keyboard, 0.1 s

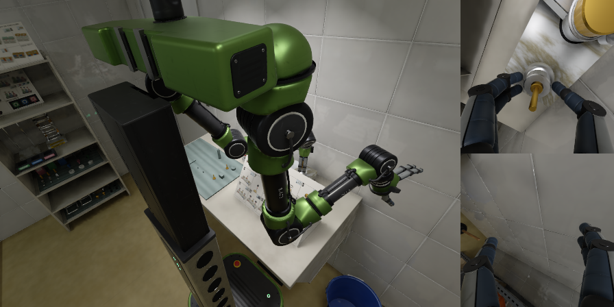R 538 645 542, 82 50 26, 44 -86 28, 126, tips 0 -75 146, 12 74 147, -12 74 147. L 293 837 893, -4 99 -9, 35 10 93, 46, tips 0 32 145, 12 -31 146, -12 -31 147. Base. Camera 939, -7 61 79, 99 12 0

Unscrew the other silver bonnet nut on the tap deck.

L> e6
